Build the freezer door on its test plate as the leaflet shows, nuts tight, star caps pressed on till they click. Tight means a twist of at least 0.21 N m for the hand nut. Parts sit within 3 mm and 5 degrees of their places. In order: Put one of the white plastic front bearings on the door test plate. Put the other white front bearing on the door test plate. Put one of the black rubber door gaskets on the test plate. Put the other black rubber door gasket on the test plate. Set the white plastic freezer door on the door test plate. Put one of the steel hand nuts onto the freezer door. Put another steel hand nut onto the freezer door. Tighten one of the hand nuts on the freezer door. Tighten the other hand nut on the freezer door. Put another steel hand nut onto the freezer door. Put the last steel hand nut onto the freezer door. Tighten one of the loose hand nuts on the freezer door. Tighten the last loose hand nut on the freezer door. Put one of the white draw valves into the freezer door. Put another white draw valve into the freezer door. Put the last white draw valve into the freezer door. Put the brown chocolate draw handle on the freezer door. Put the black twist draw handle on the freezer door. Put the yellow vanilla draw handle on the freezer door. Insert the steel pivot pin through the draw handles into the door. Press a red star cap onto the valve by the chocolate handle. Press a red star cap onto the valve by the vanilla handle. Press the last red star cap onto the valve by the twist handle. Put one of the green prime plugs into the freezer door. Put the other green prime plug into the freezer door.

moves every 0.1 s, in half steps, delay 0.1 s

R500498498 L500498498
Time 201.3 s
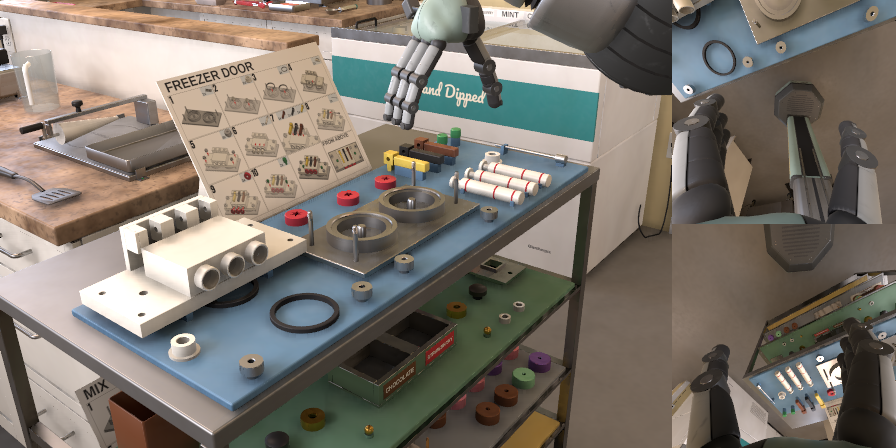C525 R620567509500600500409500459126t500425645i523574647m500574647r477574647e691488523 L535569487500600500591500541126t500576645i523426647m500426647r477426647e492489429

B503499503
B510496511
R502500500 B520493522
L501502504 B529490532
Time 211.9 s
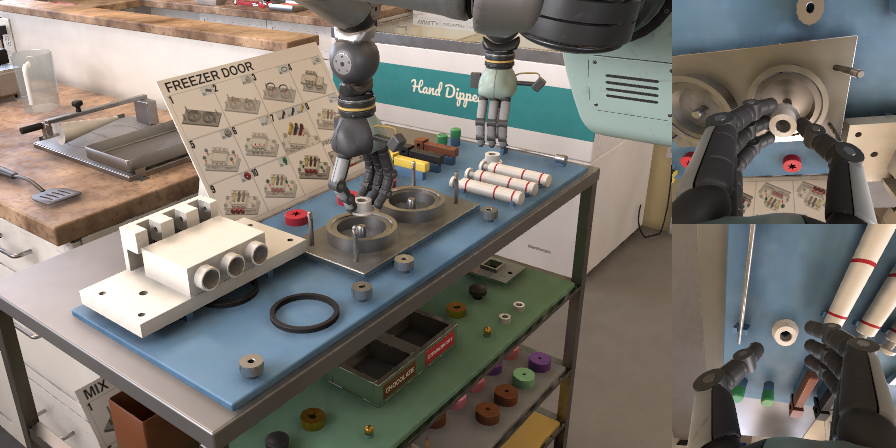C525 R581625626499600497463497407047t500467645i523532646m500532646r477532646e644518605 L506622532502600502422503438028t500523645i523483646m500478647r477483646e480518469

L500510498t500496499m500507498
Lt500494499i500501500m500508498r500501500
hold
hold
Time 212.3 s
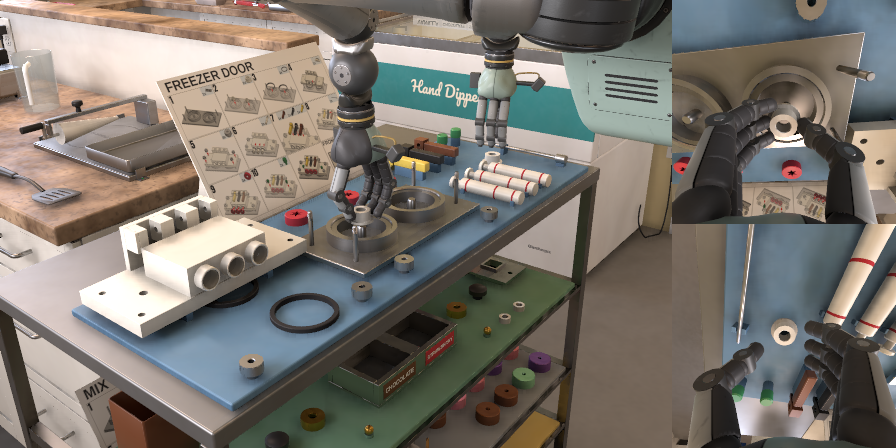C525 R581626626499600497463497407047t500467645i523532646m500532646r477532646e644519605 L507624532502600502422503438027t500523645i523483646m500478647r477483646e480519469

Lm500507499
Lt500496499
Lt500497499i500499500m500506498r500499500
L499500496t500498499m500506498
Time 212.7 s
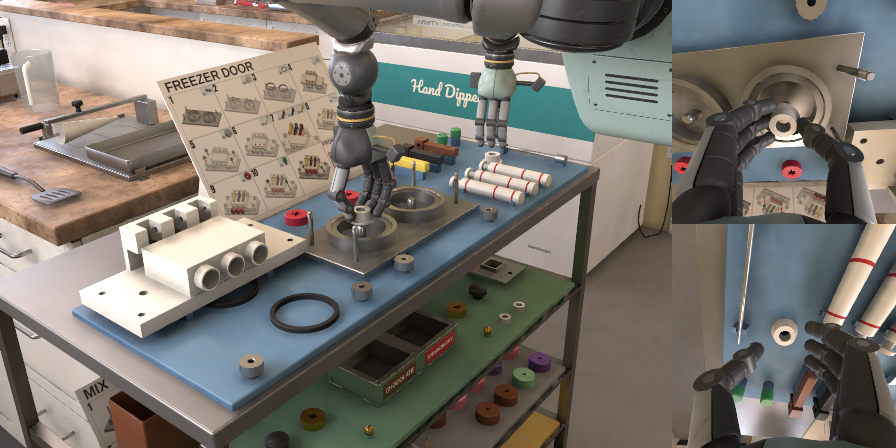C525 R581626625499600497463497407047t500467645i523532646m500532646r477532646e644519605 L506624532502600502422503438027t500522645i523484646m500477648r477483646e480519469

Li500498500m500505498r500498500
Lt500498499m500505499
Lt500496499i500499500m500506498
Lt500494498i500502500m500507498r500502500
L501500496t500492498m500508498
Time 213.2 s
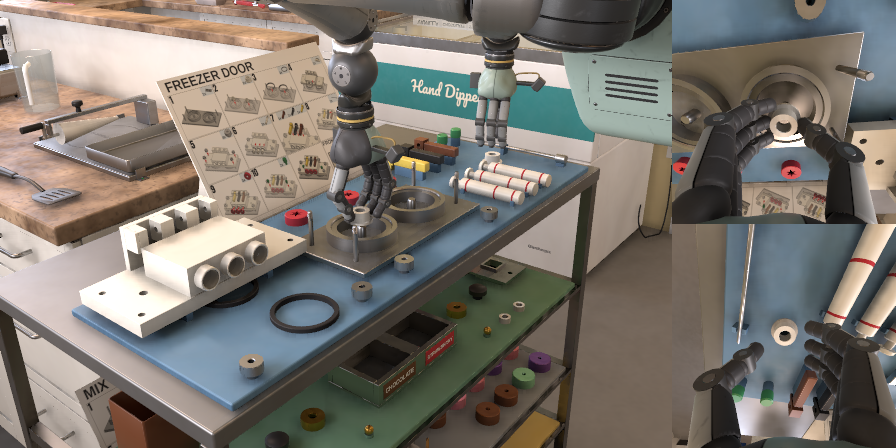C525 R581626626499600497463497407047t500467645i523532646m500532646r477532646e644519605 L506624532502600502422503438028t500523645i523482646m500478647r477481646e480519469

L502506492502500498500
L503516488504500499500
L502522490t500495499m500507498
L501526494t500497499i500499500r500499500
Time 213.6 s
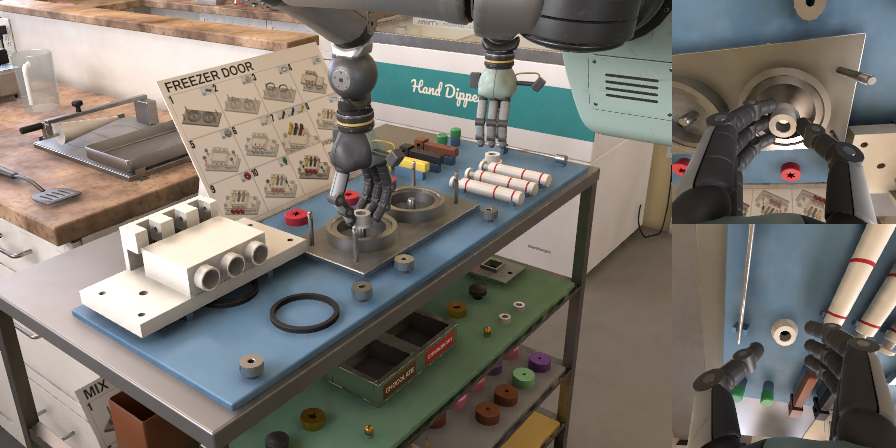C525 R581626626499600497463497407047t500467645i523532646m500532646r477532646e644519605 L507627531503600504422504438027t500522645i523484646m500477647r477483646e479522467

L498520498t500498499m500506498
L498512498i500498500r500498500
L501506496t500498499
L501502496t500497499i500499500m500507498
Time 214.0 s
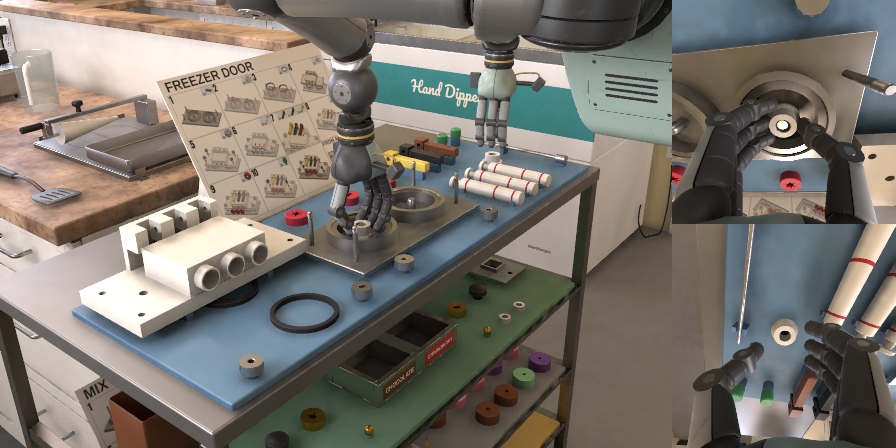C525 R581626626499600497463497407047t500467645i523532646m500532646r477532646e644519605 L506631531503600504422504438028t500523645i523483646m500478647r477482646e479524468

Lt500494499i500502500m500508498r500502500
Lt500492498i500503499m500509498
Lr500503499
L501502496t500494498m500508498
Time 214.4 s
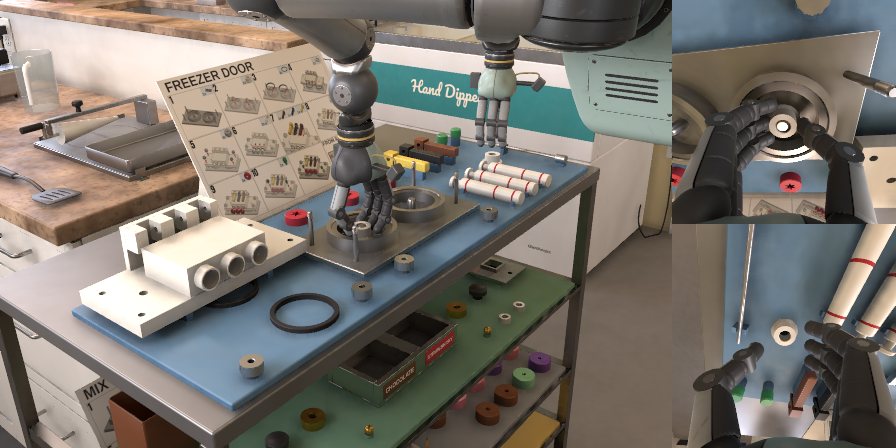C525 R581626625499600497463497407047t500467645i523532646m500532646r477532646e644519605 L506631531503600504422504438027t500522645i523484646m500477647r477483646e479524468

L502504498t500496499i500499500m500508498r500499500
Lt500497499m500507498
hold
Lt500497500i500499501
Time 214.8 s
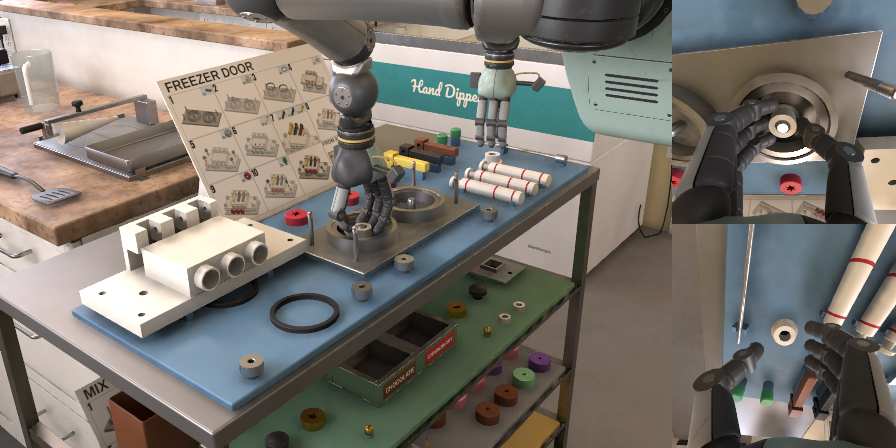C525 R581626626499600497463497407047t500467645i523532646m500532646r477532646e644519605 L507632531503600504422504438027t500523645i523484646m500477647r477483646e479524468

Lt500497499m500508498
R501502496 Lm500506498
R497518493 Lt500499500i500501500m500502500
R495532493 Lt500500499i500500499m500499500
R497534493 Lt500501500r500499500
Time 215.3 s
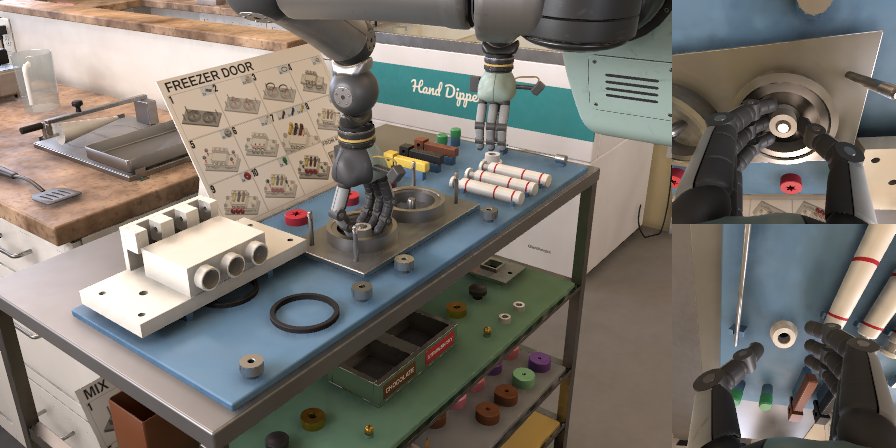C525 R581629625499600497463497407047t500467645i523532646m500532646r477532646e644519605 L507632531503600504422504438028t500523645i523484646m500477647r477483646e479524468

R499528496 Li500499500m500499500r500498500
R501520496 Lt500501500i500498500m500499500r500498500
R501514496t500501500i500499500m500499500r500499500 L501496496t500503500i500496500m500497500r500496500
Rt500505500i500495500m500495500r500495500 L501478496t500506500i500492501m500496500r500494501
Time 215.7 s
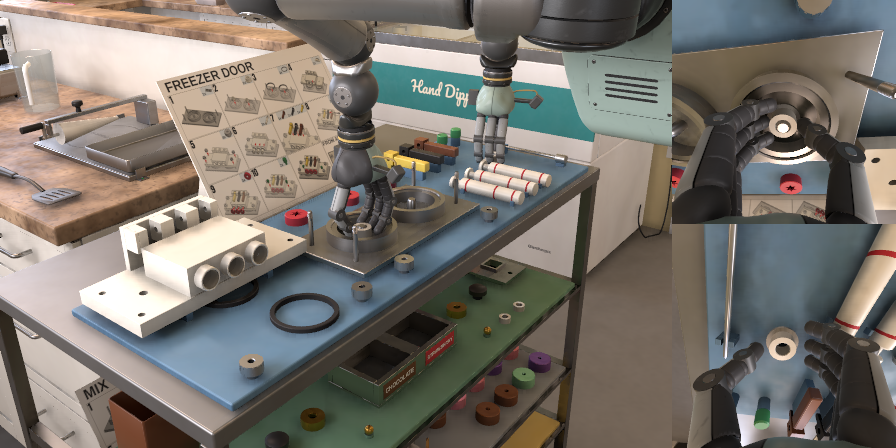C525 R581635625499600497463497407047t500467645i523532646m500532646r477532646e641523605 L507632531503600504422504438032t500525645i523482646m500475647r477481646e479524468

Rt500508500i500492500m500492500r500492500 L501454496t500504500m500498500r500494501
Rt500511500i500489500m500489500r500489500 L501434496498500500500t500502500i500494501r500495501e501458496
Rt500502500i500499500m500499500r500499500 L499426487r500497500e499452487
Rt500506499i500497500m500497500r500497500 L478444452500500500500e483464449
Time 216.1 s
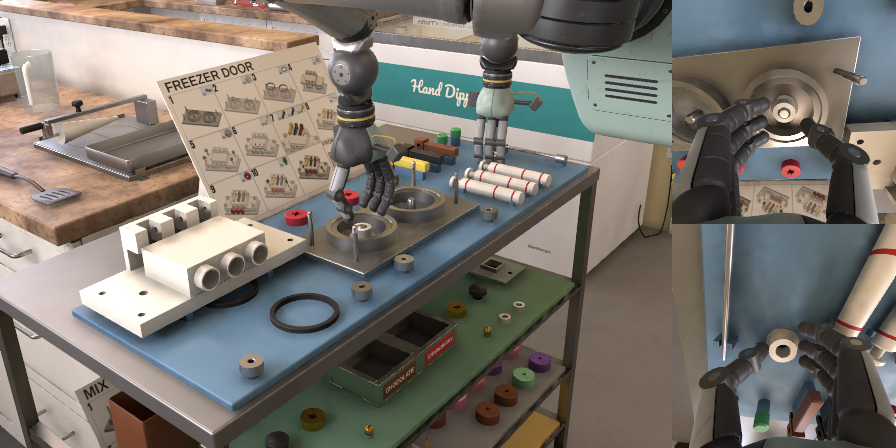C525 R581635625499600497463497407031t500475645i523523646m500523646r477523646e641523605 L507621531503600503422504438037t500528645i523475647m500473647r477475647e479519467

Rt500501500i500498500m500498500r500498500 L454472414502500498500m500501499e470480407
Rt500500501i500499500m500499500r500499500 L442488393501500496500
Rt500503500i500499500m500498500r500499500 L443494391501500496500
Rt500508498i500497499m500497499r500497499 L446496395501500496500
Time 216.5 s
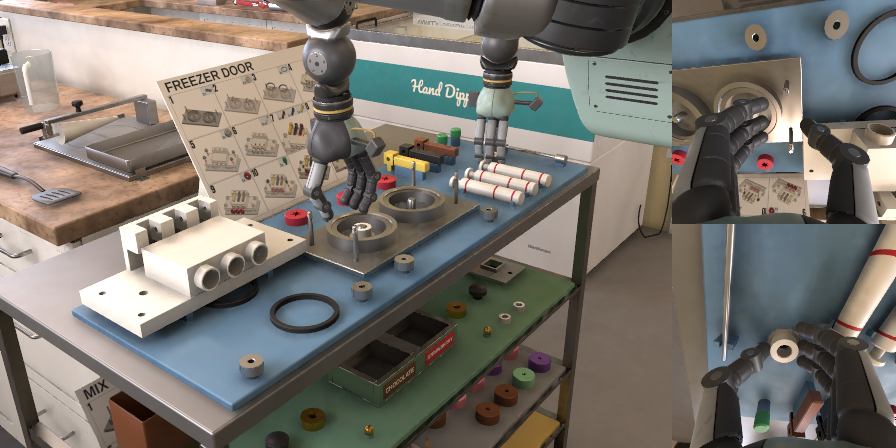C525 R581635624499600497463497407030t500476645i523522646m500523647r477522646e641523605 L495615510504600505422506438036t500528645i523474647m500474646r477474646e472513442

R502500500t500510497i500496499m500495499r500496499 L448496396
Rm500494498 L452496397500502498500e503504388
Rt500508497i500496499m500491497r500496499 L452498395502500498500e513502388
Rt500507498m500490497 L447502390500500498500
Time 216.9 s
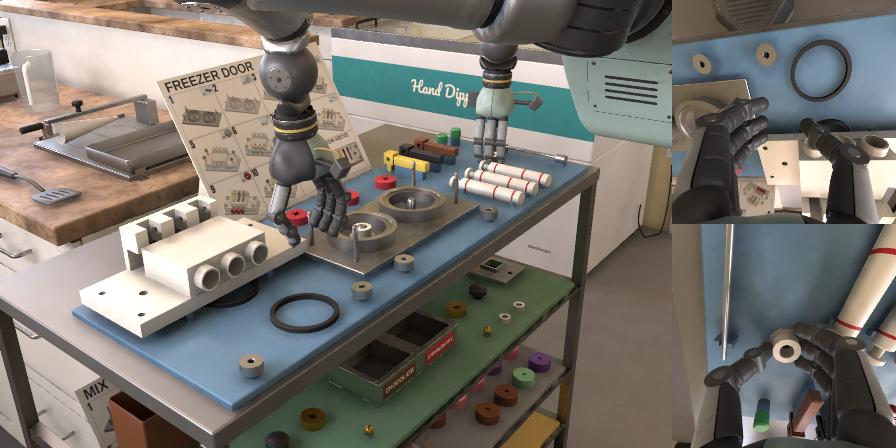C525 R581635625499600497463497407027t500480644i523518645m500524647r477518645e641523605 L484615487506600506422509438036t500528645i523474647m500474646r477474646e473514414

L448508396500500498500
Rm500489498 L460528421500500498500
Ri500499500r500499500 L478546454
L490544479
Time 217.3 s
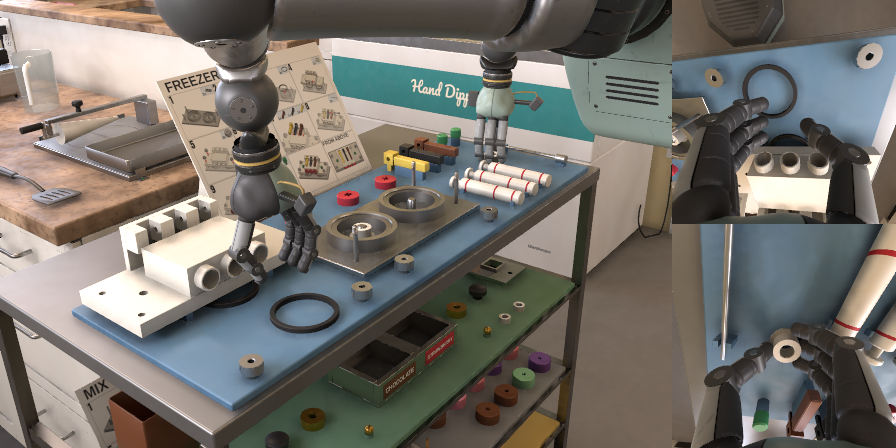C525 R581635624499600497463497407026t500480644i523516645m500524647r477516645e641523605 L475621469508599507422510439036t500528645i523474647m500474646r477474646e477519398

L499534494
L502520498
Rt500505498m500490497 L505512497
Rt500505499
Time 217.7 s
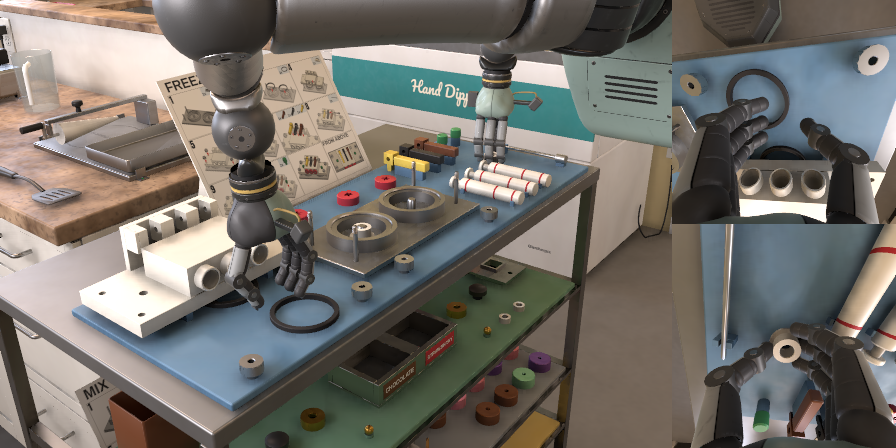C525 R581635625499600497463497407026t500480644i523516645m500524647r477516645e641523605 L474626469508600506422510438036t500528645i523474647m500474646r477474646e477521398

L502500498
Rt500505499i500501500r500501500
Ri500501501r500501501
Rt500505499m500491498
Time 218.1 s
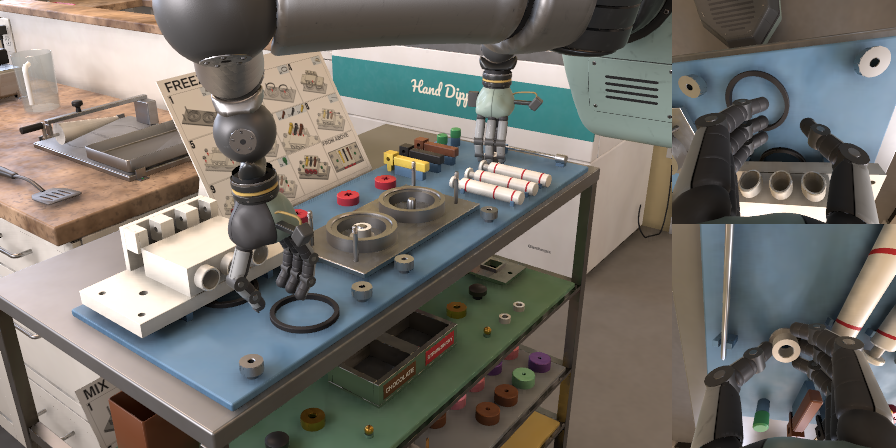C525 R581635625499600497463497407027t500479644i523516645m500523647r477516645e641523605 L475626469508600506422510438036t500528645i523474647m500474646r477474646e477522398

hold
Rt500504499m500493498 L502500500
Rr500501500 L504500501
Rt500503499i500501500
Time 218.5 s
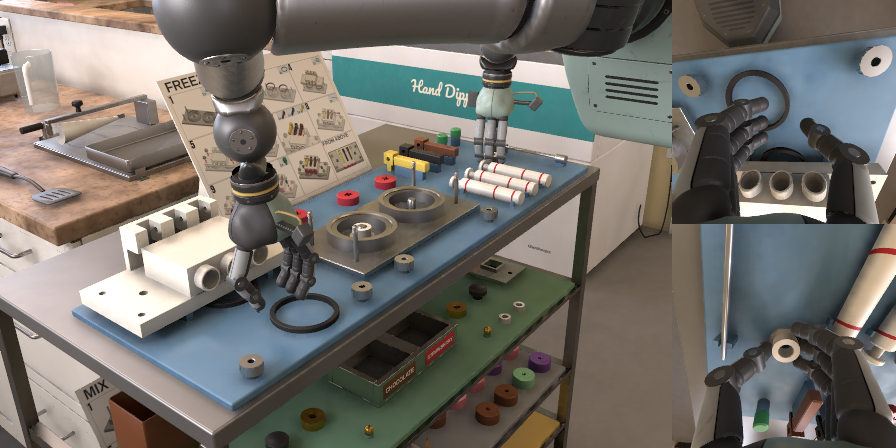C525 R581635625499600497463497407027t500479645i523517646m500523647r477517646e641523605 L475627469508600506422510438036t500528645i523474647m500474646r477474646e477522399

Rt500502499m500494498
Rr500501500
Rt500503499m500493498
Rt500504499 Lt500502501i500495501m500497501r500496501
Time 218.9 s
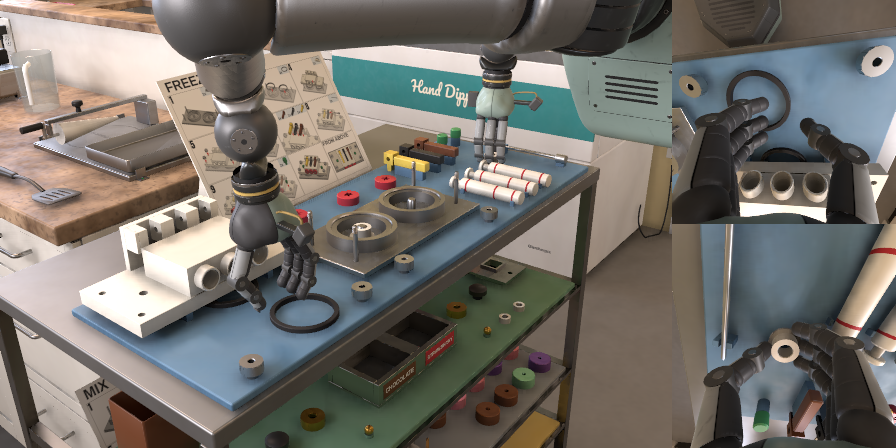C525 R581635625499600497463497407027t500478645i523518646m500523647r477518646e641523605 L475627469508600506422510438036t500528645i523474647m500474646r477474646e477522399

Lt500514504i500483503m500486504r500483503
Lt500527504i500457501m500470503r500456501
Lt500539500i500434485m500464500r500434485
Lt500534497i500445481m500466496r500445481
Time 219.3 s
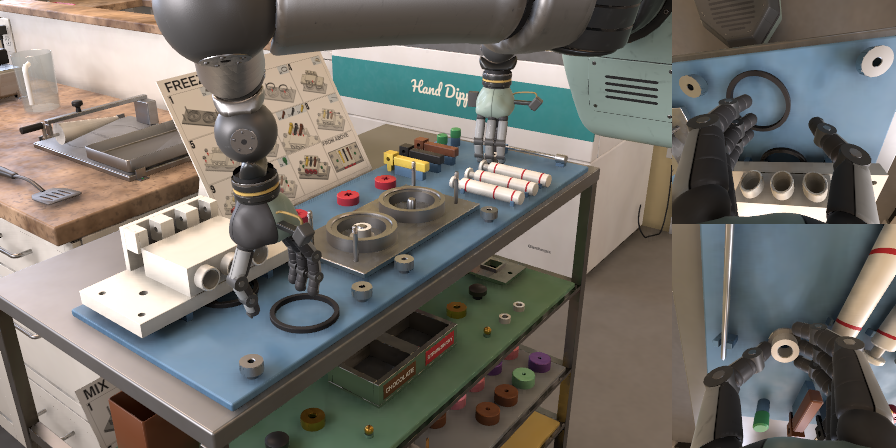C525 R581635625499600497463497407027t500478645i523518646m500523647r477518646e641523605 L475627469508600506422510438073t500545649i523444651m500454650r477444650e477522399

Li500473487
Lt500512497i500487490r500486490
Lt500508497i500493494r500494495
Lt500505499m500499500
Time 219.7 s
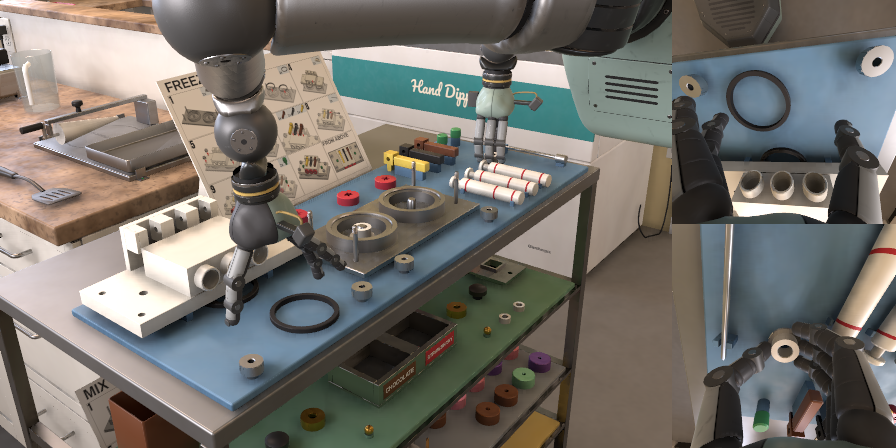C525 R581635625499600497463497407027t500478645i523518646m500523647r477518646e641523605 L475627469508600506422510438126t500573646i523400632m500427646r477399630e477522399

Rt500506499i500499500r500499500 Lt500503499
R502486498t500508498m500492498r500498499 Lt500497500m500504500
R503464497 Lt500492500m500508500
R495440485t500506498r500499500 L502506498t500490500m500510500
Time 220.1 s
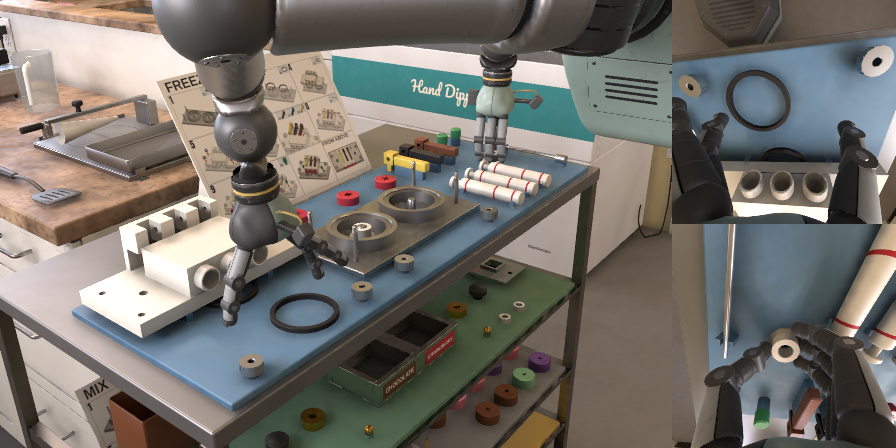C525 R581632624499600497463497407027t500479645i523517646m500523647r477517645e642522605 L475627469508600506422510438123t500572646i523398629m500431647r477398629e477522399

R481426467t500505499m500493499 L502516498t500490500m500510500
R461438444t500504499 L503524497t500491499m500511500
R442468421t500503499i500501500r500501500e452486502 L503526497t500493499m500511500
R431490406t500502499m500494498e436492502 L500522498t500494500m500511500
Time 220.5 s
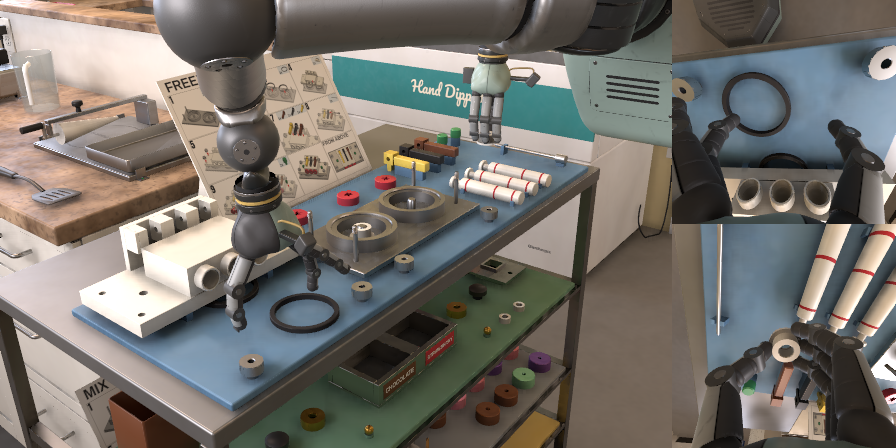C525 R573620613498600497463497407027t500479645i523517646m500524647r477517646e640517605 L475631469508600506422510438098t500560645i523398629m500444647r477398629e476523400

R428498400i500502500r500502500e425492497 L498516498t500494500m500511500
R432500401t500502500m500495499 L500508498t500493500m500511496
R432498403t500504499i500501500m500494498 L502500498t500492500m500511492
R432500403t500506498i500499500m500493498r500499500 Lt500491500m500511488
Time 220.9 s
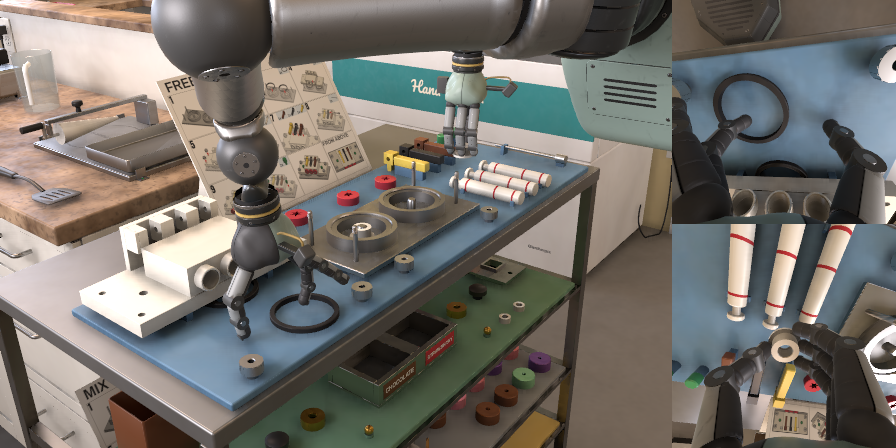C525 R556620592499600497463497407028t500478645i523519646m500523647r477519646e623516604 L475634469508600506422510438077t500554645i523398629m500459643r477398629e476525401

R433502405i500498500 Lt500491499m500510488
R431498404m500493498e407502475 Lt500491495m500510491
R431496406r500499500e407502469 Lt500491492m500510496
R436498412498498502500t500505499e415506466 Lt500491489m500510499
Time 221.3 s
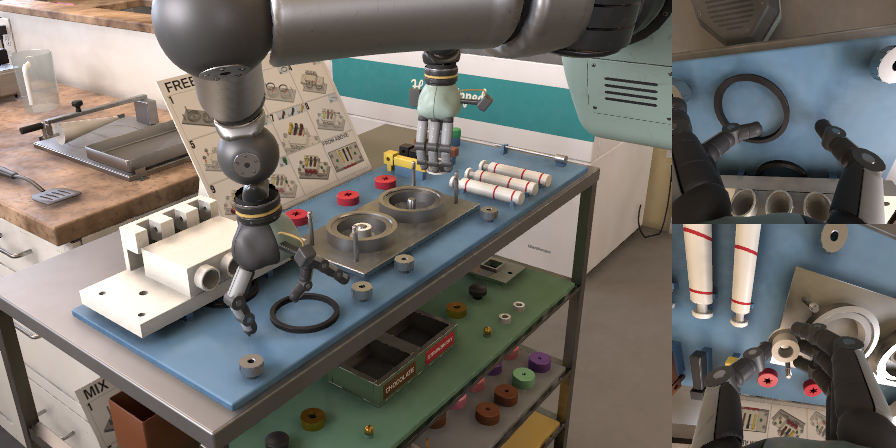C525 R541620571499600497463497407027t500479645i523517646m500523647r477517646e603517599 L475634469508600506422510438053t500543642i523398629m500472631r477398629e476524401

R445500424e426508465 Lt500491487m500505500
R461504446 Lt500490491m500505500
R478512468t500504499i500501500m500494499 Lt500491495m500504500
R493518486t500503499r500501500 Lt500493499m500504500
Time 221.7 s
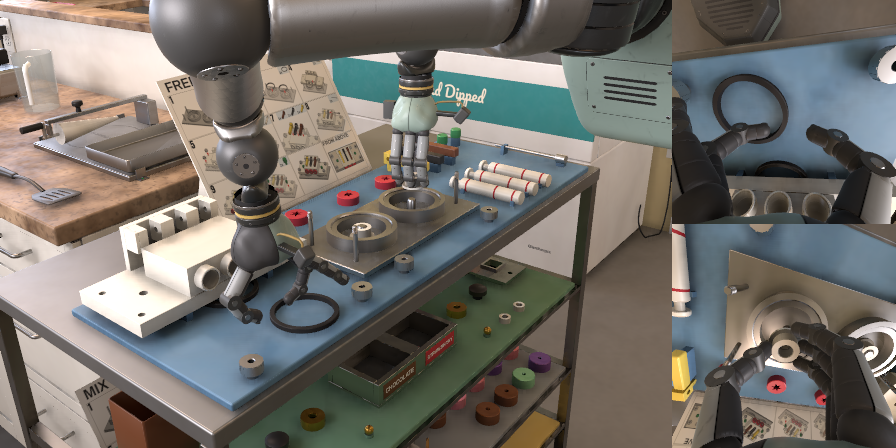C525 R531622558499600497464496407027t500478645i523517646m500523647r477517646e591519593 L475634468508600506422510438034t500531629i523398629m500479631r477398629e476524401

R499516496 Lt500494500
R502510500t500502499i500501500 Lt500493501
Lt500495500
Rt500503499 Lt500496500
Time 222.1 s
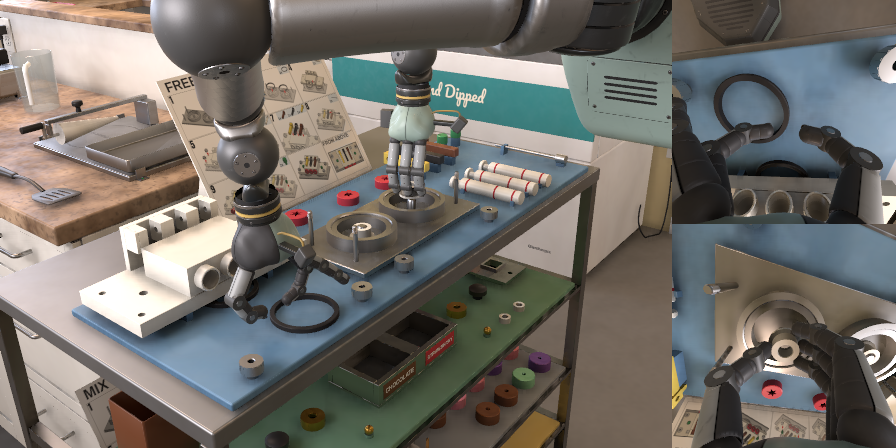C525 R530624558499600496464496407027t500478645i523518646m500523647r477518646e590521592 L475634469508600506422510438025t500524629i523398629m500481631r477398629e476524401

Rt500505499i500499500m500493498 Lt500500499m500502499
Rt500506498r500499500 Lt500498499i500502502m500505498r500502502
R502498500 Lt500498500i500499500m500499500r500499500
Lm500498501
Rt500505499 L503498503
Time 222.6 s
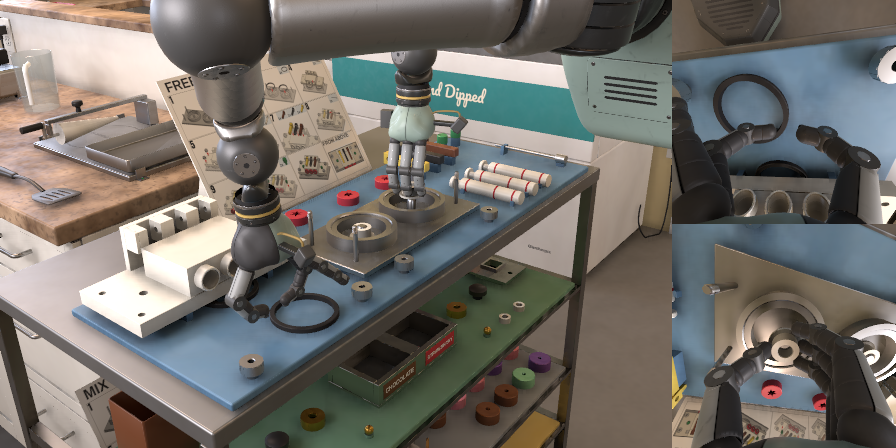C525 R530624558498600496464496407027t500478645i523517646m500523647r477517646e590521592 L475634469508600506422510438020t500521629i523397629m500483630r477397629e476524401

hold
Rt500504499
Rm500494498 Li500498498
Ri500501500r500501500
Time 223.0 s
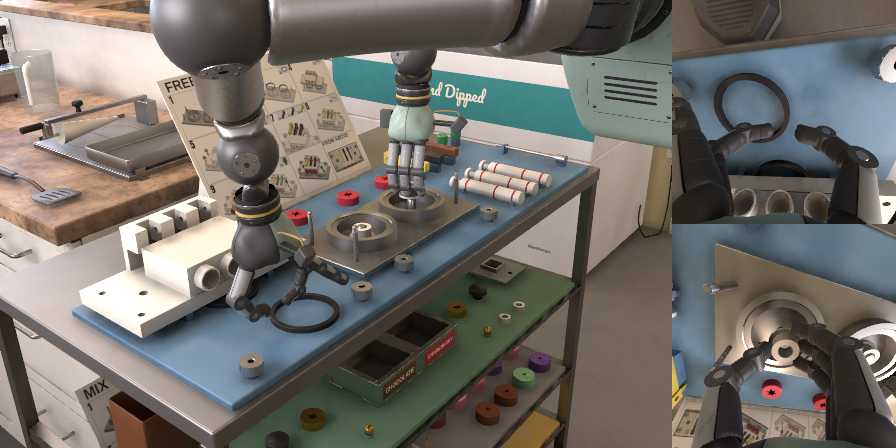C525 R530624558498600496464496407027t500478645i523517646m500523647r477517646e590521592 L475634469508600506422510438021t500521629i523399631m500482631r477398630e476524401

R504500501t500503499
R505508503
R509518506501502504500m500493498
R507526506t500505499i500499500r500499500
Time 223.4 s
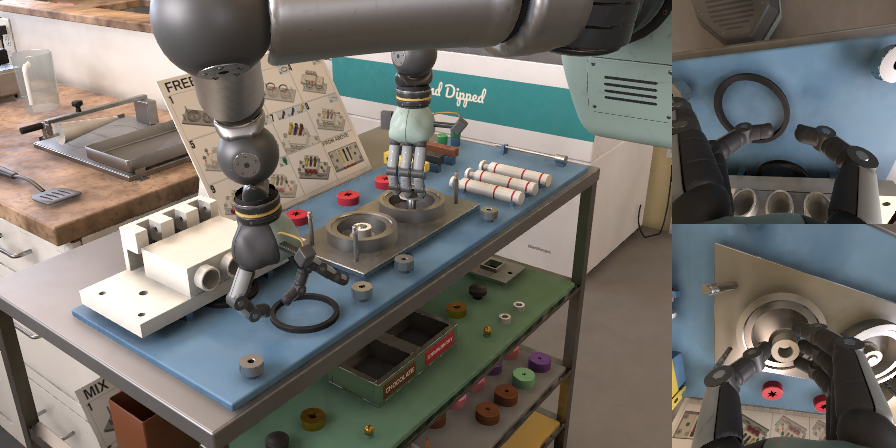C525 R531626558498600497464496407027t500478645i523518646m500523647r477518646e590522593 L475634469508600506422510438021t500521629i523399631m500482631r477398630e476524401

R505528503500500502500m500492498
R504522501t500506499
R502514498m500493498
R502508500t500504499
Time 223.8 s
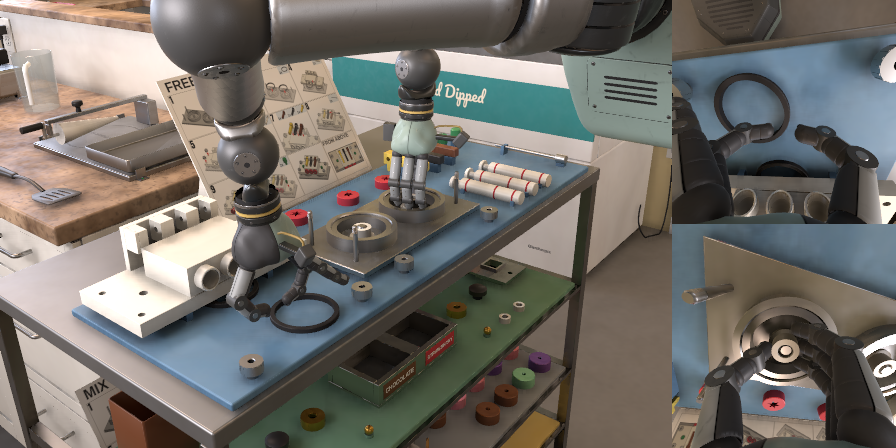C525 R531631559497600496463495407027t500478645i523517646m500523647r477517646e591525593 L475634469508600506422510438021t500521629i523399631m500482631r477398630e476524401

R504502501t500503499i500501500m500494498r500501500
Rt500502499m500495499
Ri500502500
hold
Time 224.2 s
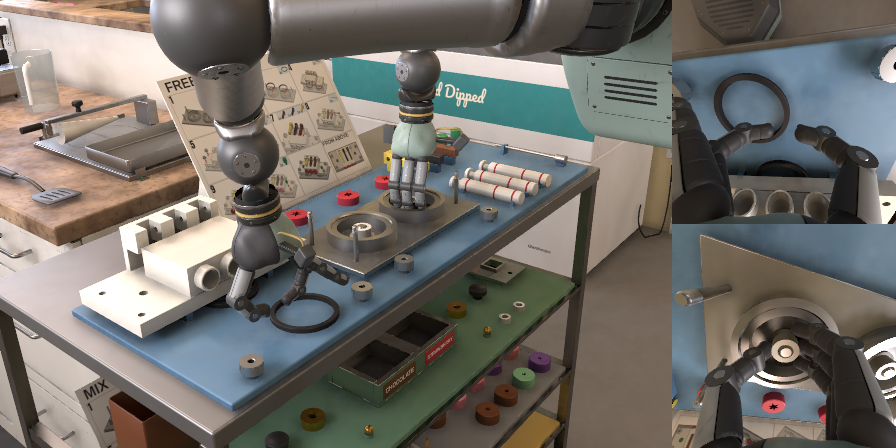C525 R531632559497600496463495407028t500478645i523518646m500523647r477518646e591526593 L475634469508600506422510438021t500521629i523399631m500482631r477398630e476524401

Rt500503499i500501500m500494498
Rt500505499i500499500m500493498
Rt500506498i500498500m500492498r500499500
hold
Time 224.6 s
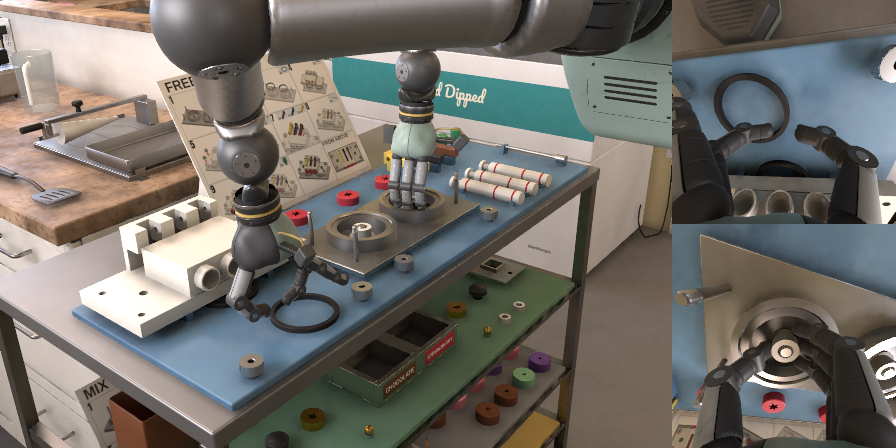C525 R531632559497600497463496407027t500478645i523518646m500523647r477518646e591526593 L475634469508600506422510438021t500521629i523399631m500482631r477398630e476524401

hold
R504500501t500502499m500496499 L504510499
Rt500499500i500501500m500499500r500501500e496502499 L504522499e500524502
Ri500502500m500501500 L502526498500500498500
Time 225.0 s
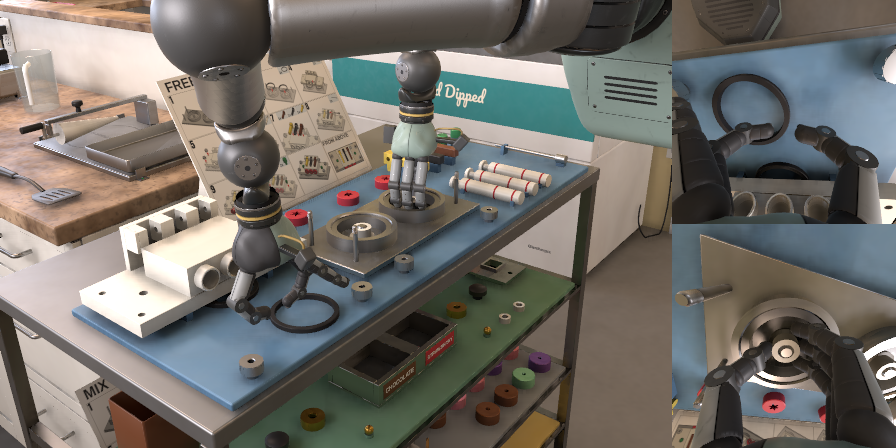C525 R531632559497600496463495407027t500478645i523517646m500524647r477517646e591526593 L475636469508600506422510438021t500521629i523399631m500482631r477398630e475525401

Rt500499500r500502500 L500522498
Rt500499500i500502500m500501500r500502500 L502514500
R504494501t500498500i500502500r500503500 L504508501t500498500i500498498m500502500r500499499
R504476501t500494500i500506500m500505499r500506500 Lt500495500m500505500
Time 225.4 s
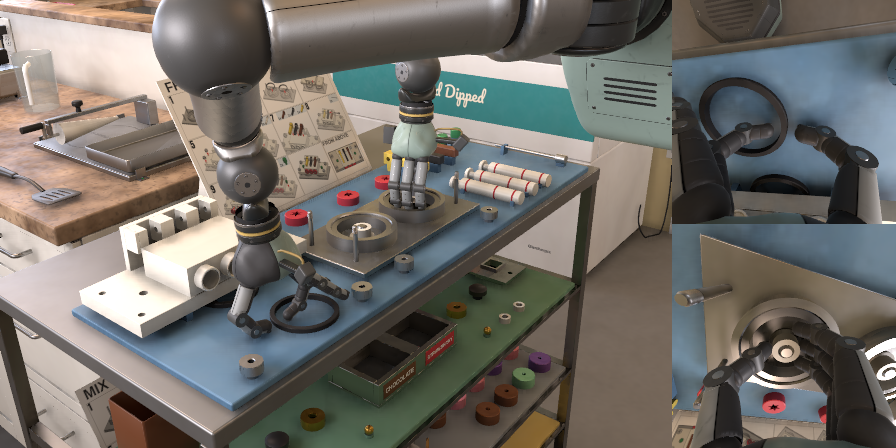C525 R531632559497600496463496407031t500477645i523519646m500525647r477519646e591526593 L475640469509599506422511438021t500520629i523399631m500482631r477398630e475529402

R505456503500498500500t500498500i500503500m500501499r500502500 Lm500505500
R520444511500490500500t500496500i500505500m500503499r500505500 Lt500496500i500498498m500505500
R542440522500480500500t500494500i500507501m500505500r500507501e539454517 Lt500497500m500505500
R567442538502466500500t500491500i500511501m500509501r500511501 L504500501t500497500m500505500
